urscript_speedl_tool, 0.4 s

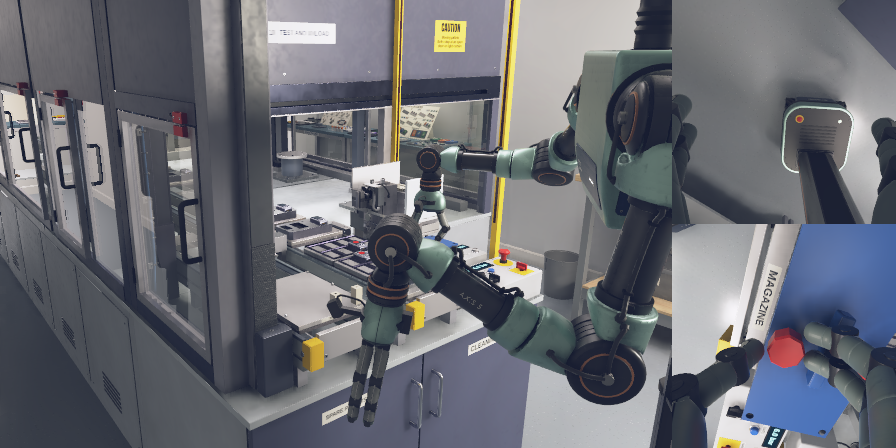R 261 512 1552, 1 100 0, -86 0 51, 29, tips 0 -23 145, 12 23 147, -12 22 146. L 54 488 772, -13 99 3, 25 0 97, 126, tips 0 75 145, 12 -74 147, -12 -74 147. Base. Camera 798, 0 29 96, 100 0 0

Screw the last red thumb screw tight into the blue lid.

speedl(in_tool([-0.003, -0.002, 0.001, 0.00, -0.01, -1.96]), a=5) # right
rq_move(197) # right
set_thumb([0.000, 0.000, 0.000]) # right
set_index([0.000, 0.000, 0.000]) # right
set_middle([0.000, 0.000, 0.000]) # right
speedl(in_tool([0.000, 0.000, 0.000, 0.00, 0.00, 0.00]), a=5) # left
rq_move(0) # left
set_thumb([0.000, 0.000, 0.000]) # left
set_index([0.000, 0.000, 0.000]) # left
set_middle([0.000, 0.000, 0.000]) # left
set_base([0.000, 0.000, 0.000])
